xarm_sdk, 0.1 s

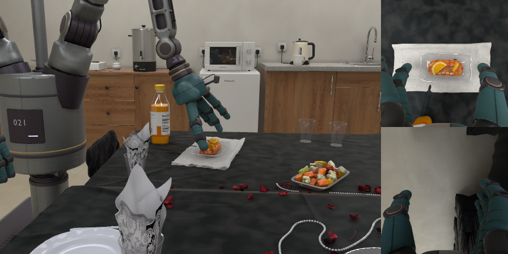R 742 125 49, 0 0 -100, 0 100 0, 202, tips 0 -119 232, 37 116 235, 0 116 235, -37 116 235. L 237 750 34, 6 45 -89, 97 -22 -5, 202, tips 0 120 232, 37 -164 206, 0 -117 235, -37 -164 206. Camera 1581 775 364, -97 -7 -22, -8 100 0
right.set_servo_cartesian([741.8, 124.9, 48.5, -179.9, -0.2, -180.0])
right.set_gripper_position(850)
right.move_thumb(0.0, -119.0, 232.1)
right.move_index(36.8, 116.4, 234.7)
right.move_middle(0.0, 116.4, 234.7)
right.move_ring(-36.8, 116.4, 234.7)
left.set_servo_cartesian([236.6, 749.8, 33.7, -176.9, -26.8, 75.7])
left.set_gripper_position(850)
left.move_thumb(0.0, 119.8, 232.3)
left.move_index(36.8, -164.4, 206.4)
left.move_middle(0.0, -116.5, 234.8)
left.move_ring(-36.8, -164.1, 206.2)

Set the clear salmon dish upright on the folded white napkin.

right.set_servo_cartesian([741.8, 125.2, 48.5, -180.0, -0.1, -180.0])
left.set_servo_cartesian([236.7, 751.7, 61.0, -177.0, -25.5, 75.8])
left.move_thumb(0.0, 119.6, 232.6)
left.move_index(36.9, -164.4, 206.2)
left.move_middle(0.0, -116.6, 234.8)
left.move_ring(-36.9, -164.2, 206.1)
